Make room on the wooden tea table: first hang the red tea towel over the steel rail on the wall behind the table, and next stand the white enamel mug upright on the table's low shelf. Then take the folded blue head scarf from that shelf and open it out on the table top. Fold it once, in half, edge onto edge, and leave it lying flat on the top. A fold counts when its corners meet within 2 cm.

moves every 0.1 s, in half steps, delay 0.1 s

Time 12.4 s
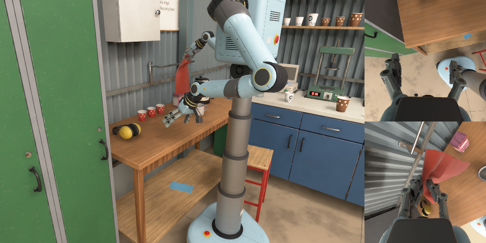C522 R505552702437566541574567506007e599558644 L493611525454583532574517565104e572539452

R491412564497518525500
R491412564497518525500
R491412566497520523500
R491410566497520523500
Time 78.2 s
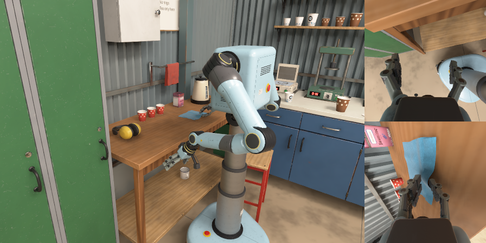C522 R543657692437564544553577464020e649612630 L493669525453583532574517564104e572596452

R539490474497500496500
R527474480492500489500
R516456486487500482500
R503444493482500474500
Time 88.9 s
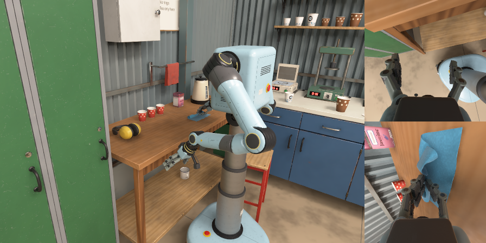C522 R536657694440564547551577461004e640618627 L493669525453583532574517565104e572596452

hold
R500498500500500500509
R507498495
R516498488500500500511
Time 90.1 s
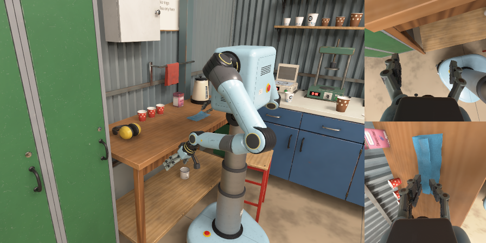C522 R545646687449576540560564453020e648611635 L493669525453582532574517565104e572596452

R463436495477500469500
R452438493478500471540
R450440491478498475540
R454444490479498481540
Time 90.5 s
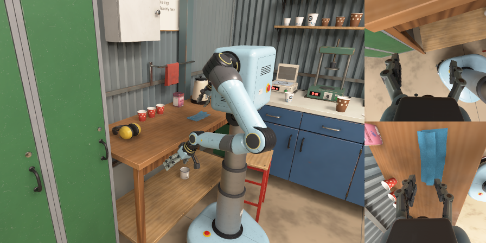C522 R538633686467591526571541444052e623616643 L493669525453582532574517565104e572596452

R469460492486498490538
R483478496493498497500
R494492499
hold
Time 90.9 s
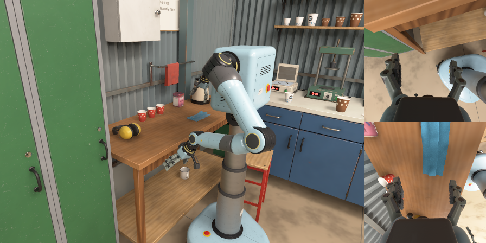C522 R531624684475596515576529441103e603616646 L493669525453583532574517565104e572596452

hold
hold
R499518510495500495500
R499540522490500489476
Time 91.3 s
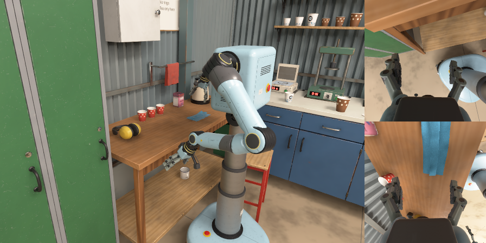C522 R531624684476596514576528441104e603616646 L493669525453582532574517565104e572596452

R497562537487502482500
R498574543484502476460
R497564537486500476500
R500548528489500479460
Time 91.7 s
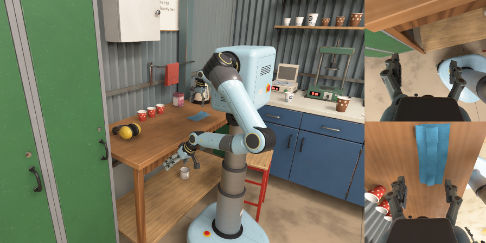C522 R530638692491600503578509439079e597614648 L493669525453583532574517564104e572596452

R501540522491500481500
R499542522492500483460
R499552522492502485468
R501562518494502487468
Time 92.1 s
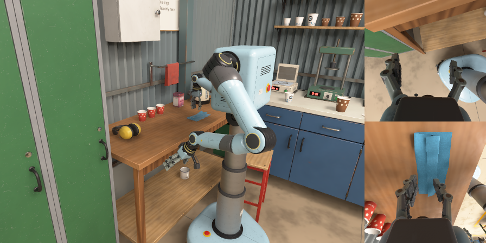C522 R530648697505600495578493438034e588611650 L493669525453582532574517565104e572596452

R499558510
R500546502
R502528500
R504514497503500504505
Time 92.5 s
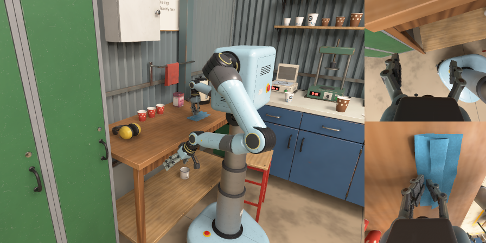C522 R530660699510599493578488438005e584610650 L493669525453583532574517565104e572596452

R505504495505500505500
R511502490505500507517
R513502490505500507500
R514502488505500505521
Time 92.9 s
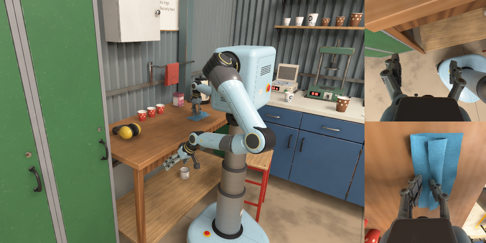C522 R532661698505600496578494438021e588612648 L493669525453582532574517564104e572596452

R512502488
R512502488500500502521
R515502490
R515504490500500502522
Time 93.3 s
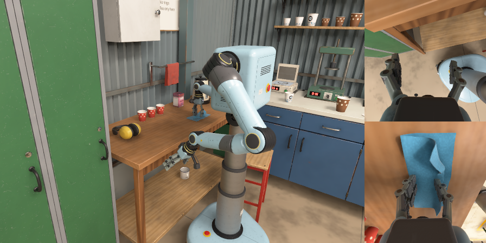C522 R535661695503600498578497438048e593615646 L493669525453583532574517564104e572596452

R513504490
R513506490500500500524
R515508490
R514508488500500500523
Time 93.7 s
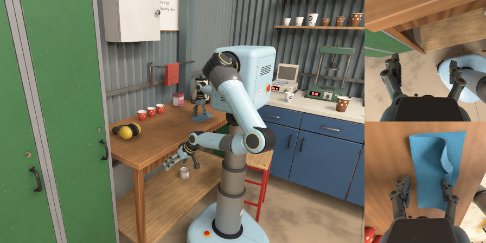C522 R537662693502600499578498438077e597616645 L493669525453583532574517564104e572596452

R513506490
R511502492500500502515
R505480495
R500456498
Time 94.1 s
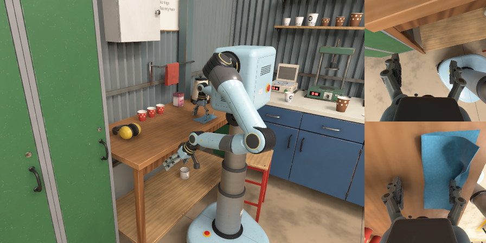C522 R540662691501600499578498438102e601617643 L493669525453583532574517564104e572596452

R493432495505498503500
R486418490507498509500
R477408483510498517500
R471402478513496522500
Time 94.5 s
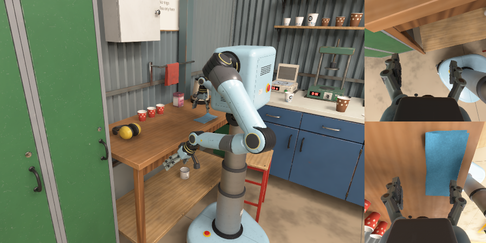C522 R538647690496600503579505439102e602617645 L493669525453583532574517565104e572596452

R470402476516496526500
R472410476514496526500
R479438483509496519500
R489466492503498510500
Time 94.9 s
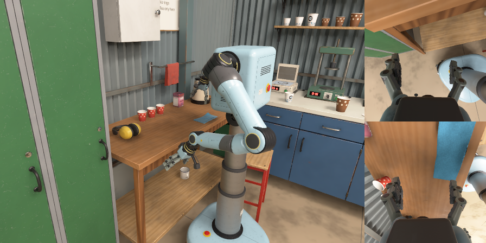C522 R532627685477596514578527443102e603616646 L493669525453582532574517565104e572596452

R494486499
R498496500
hold
hold
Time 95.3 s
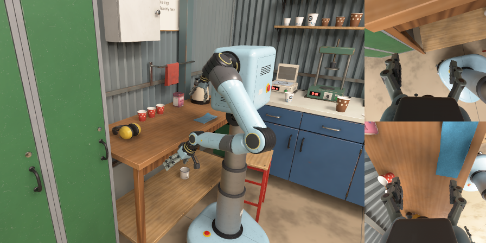C522 R531624684475596515577529443102e603616647 L493669525453583532574517565104e572596452

hold
hold
hold
hold
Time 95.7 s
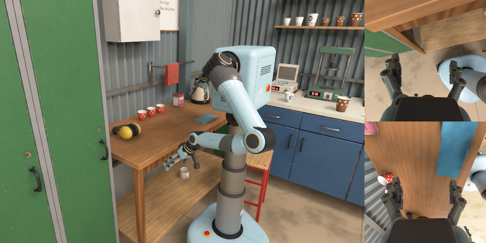C522 R531624684475596515577529443102e603616647 L493669525453583532574517565104e572596452

hold
hold
hold
hold
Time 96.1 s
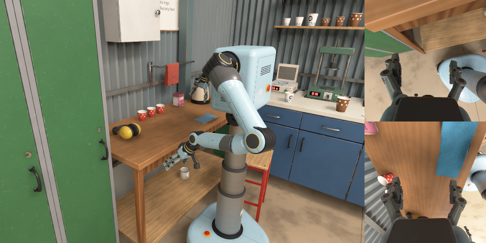C522 R531624684475596515577529443102e603616647 L493669525453583532574517565104e572596452

done
